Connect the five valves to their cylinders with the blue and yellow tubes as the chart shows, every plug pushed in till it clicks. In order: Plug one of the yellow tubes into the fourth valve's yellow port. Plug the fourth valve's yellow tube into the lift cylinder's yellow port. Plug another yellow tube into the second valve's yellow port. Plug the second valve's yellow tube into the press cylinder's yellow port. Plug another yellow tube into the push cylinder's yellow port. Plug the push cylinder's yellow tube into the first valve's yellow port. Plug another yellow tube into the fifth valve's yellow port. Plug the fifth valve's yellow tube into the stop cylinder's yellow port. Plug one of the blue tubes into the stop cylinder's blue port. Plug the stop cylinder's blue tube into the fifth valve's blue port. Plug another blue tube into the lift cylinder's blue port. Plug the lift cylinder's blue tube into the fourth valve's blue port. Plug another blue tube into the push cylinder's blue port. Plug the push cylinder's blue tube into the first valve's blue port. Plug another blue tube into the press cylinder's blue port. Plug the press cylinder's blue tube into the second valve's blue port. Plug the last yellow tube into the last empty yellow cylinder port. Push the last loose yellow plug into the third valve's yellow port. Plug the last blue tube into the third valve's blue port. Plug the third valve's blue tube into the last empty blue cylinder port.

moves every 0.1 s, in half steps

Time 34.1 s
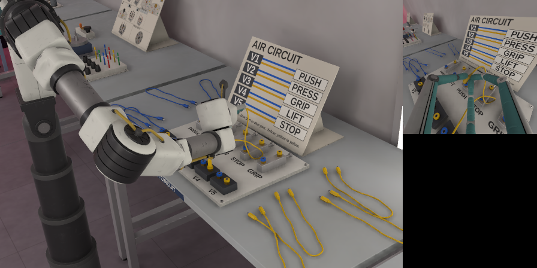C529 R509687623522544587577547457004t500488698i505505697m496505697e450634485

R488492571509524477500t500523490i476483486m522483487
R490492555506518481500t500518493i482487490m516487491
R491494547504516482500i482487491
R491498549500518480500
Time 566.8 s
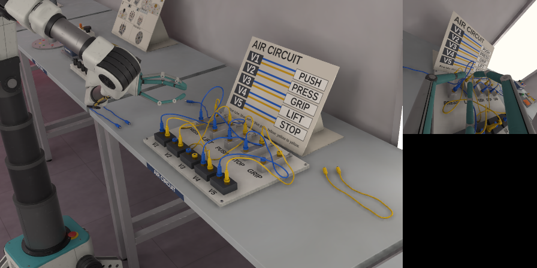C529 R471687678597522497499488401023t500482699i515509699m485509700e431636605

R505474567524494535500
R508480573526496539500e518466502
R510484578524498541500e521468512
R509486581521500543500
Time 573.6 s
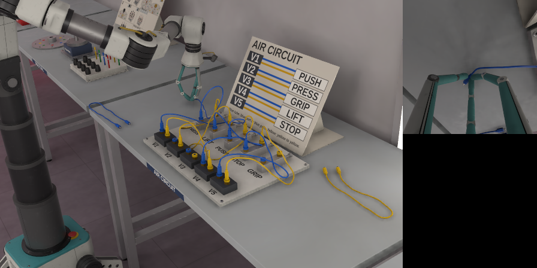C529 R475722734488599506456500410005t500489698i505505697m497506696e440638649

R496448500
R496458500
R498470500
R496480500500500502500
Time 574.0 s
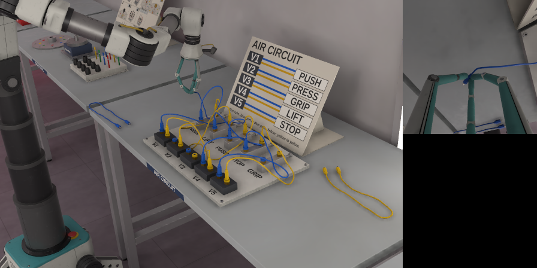C529 R475715734488599506456500410005t500488698i506505697m497506696e441636648

hold
hold
hold
R496490502501498494500
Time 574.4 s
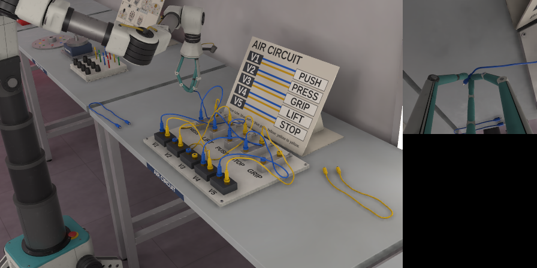C529 R475714734488599506456500410005t500488698i506505697m497506696e441636648

R494484501502496486500
R492474501503494476500
R490464501504492468500
R488454501504490460500
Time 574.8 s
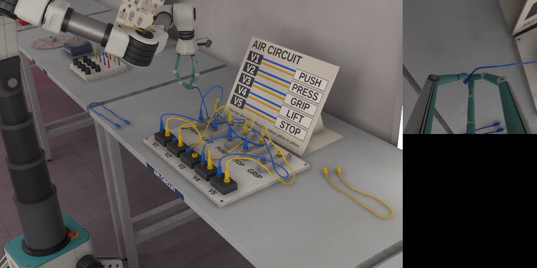C529 R475710734501600507460507409005t500488698i506505697m497506696e442635644

R486446502507490456500
R488440503509490455500
R488438503511490453500
R488436503511492453500
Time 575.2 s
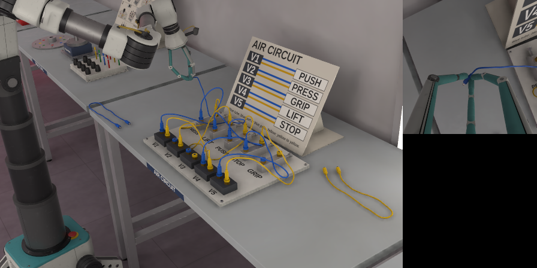C529 R476700735526596513468521407005t500488698i505505697m497506696e442635636

R488434503511494453500
R487430505513496453500
R489426505513496453500
R490424503515498453500
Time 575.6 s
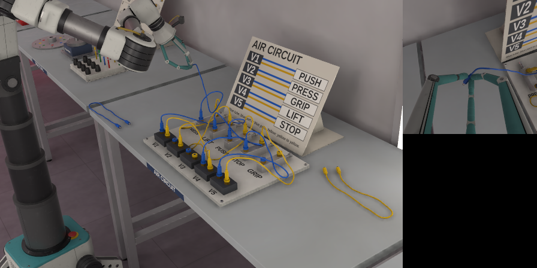C529 R476688736549585520478535409005t500488698i505505697m497506696e441634631

R490422503515500453500
R492418501517500454500
R492416501517502454500
R492412497519502454500
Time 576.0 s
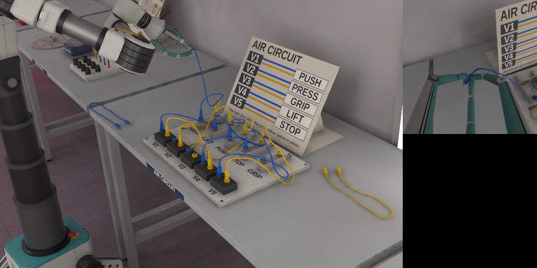C529 R476674736569567527489547413005t500488698i505505697m497506696e440635628

R492410495519504454500t500520492i479486489m517486490
R493408489521506454500t500518493i481487490m516487491
R492408483521508454500t500521492i478485489m519485490
R491408473521508454500t500524490i475483486m522483487
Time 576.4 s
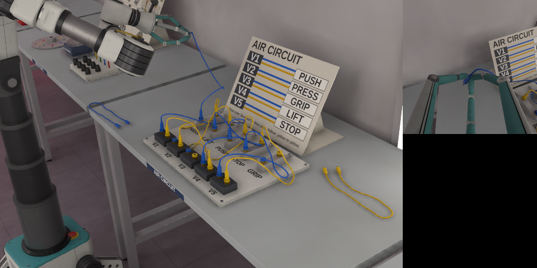C529 R477658735584544531500559419005t500488698i505505697m497506696e439636627

R490410459521508454500t500527489i471481484m525481485
R487418434519510456500
R484430412519510458500t500526489
R480454387512508461500
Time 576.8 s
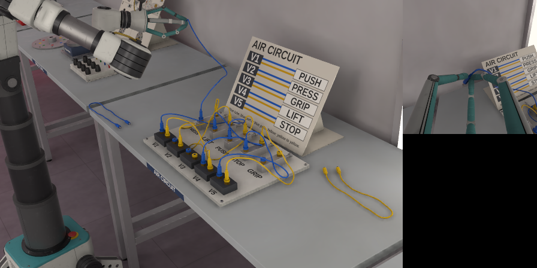C529 R476644724594519530511566425004t500489698i505505697m497506696e438635620

R478476373508506465500
R475500364503504470500
R473516362499502474500
R475530364494500477500
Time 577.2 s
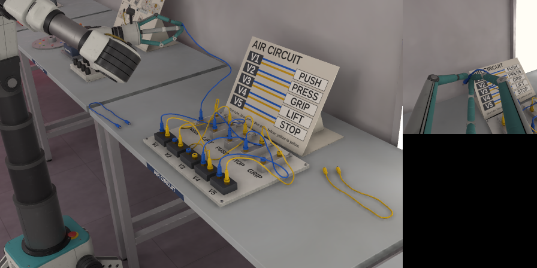C529 R472643701596502529520564426004t500489698i505505697m497506696e432629600

R475540364490498481500
R474548368486496482500t500519493i480486490m517486491
R474556370482494484500t500518494i482487491m516487492
R476562373477494485500
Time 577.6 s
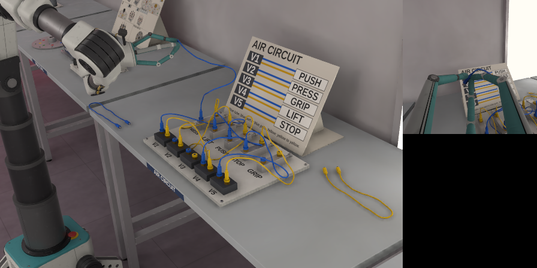C529 R469651680595495531528556422005t500488698i505505697m497506697e425616583

R478566375475494487500
R477572379471494489500
R477576381467492490500
R478580387463492492500
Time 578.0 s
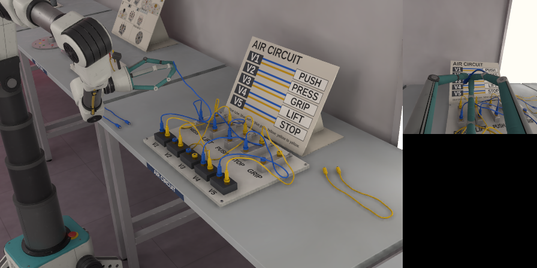C529 R465663660593495536535540415005t500488698i505505697m497506697e419605575

R479582395459492491500
R482582409455492493500
R484578424452492495500
R486572442450494496500
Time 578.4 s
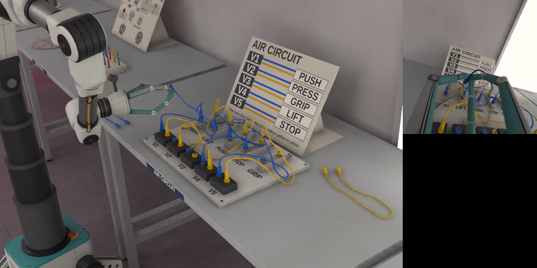C529 R462677646591501541541517410005t500488698i505505697m497506697e417601572

R489568456452498499500
R491564473454500501500
R494562485460500502500
R495568493
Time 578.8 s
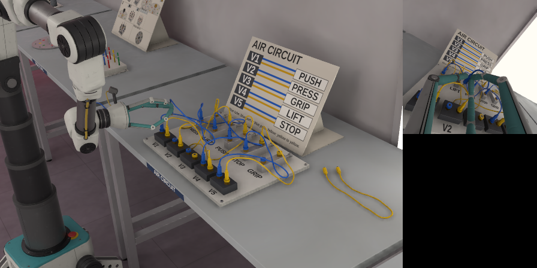C529 R461688641591511541541494409005t500488698i505505697m497506697e417603572

R496576498486500500500
R498574500
R498566502
R498550502e506544519
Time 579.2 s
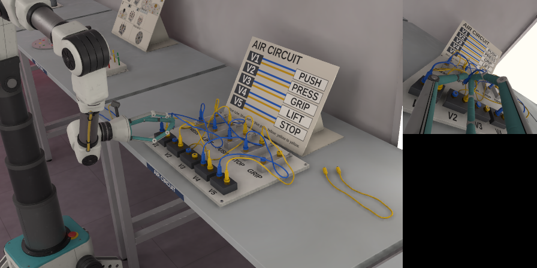C529 R461701640591513540541490410005t500488698i505505697m497506697e417612575

R498536502
hold
R498508502
hold
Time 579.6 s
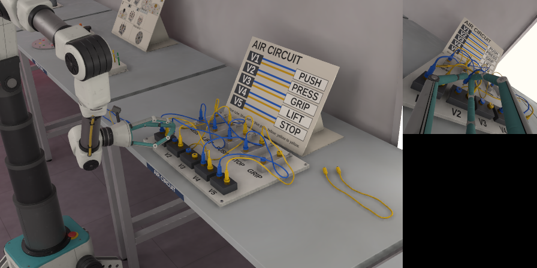C529 R461704640591513540541490409005t500488698i505505697m497506697e418616577

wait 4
R500498502
hold
hold
R498502502
